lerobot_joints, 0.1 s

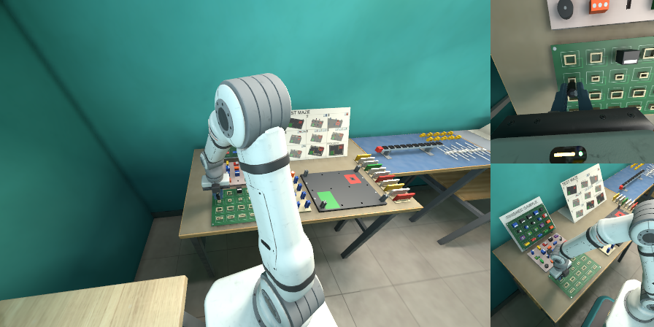R joints -15 21 122 0 36 24, 478 112 861, 0 0 -100, -16 -99 0, 16. Torso joints 431. Camera 4 126 1470, 71 -21 -67, -29 -96 0
{"j1.pos": -15.0, "j2.pos": 21.4, "j3.pos": 122.1, "j4.pos": 0.1, "j5.pos": 36.2, "j6.pos": 24.1, "grip.pos": 15, "t1.pos": 431.0}

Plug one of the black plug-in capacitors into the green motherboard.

{"j1.pos": -15.0, "j2.pos": 21.5, "j3.pos": 122.0, "j4.pos": 0.4, "j5.pos": 36.2, "j6.pos": 24.3, "grip.pos": 0, "t1.pos": 431.1}
